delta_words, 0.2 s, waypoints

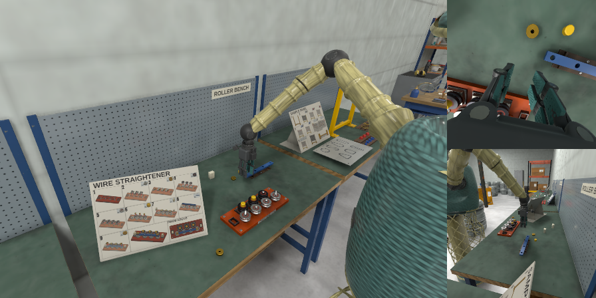R 135 706 1090, 1 100 0, 75 0 67, 40. Base. Camera 808, 1 46 89, 100 -2 0

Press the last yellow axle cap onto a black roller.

R left 8 down 8 away 50 tipaway 0 B500500500
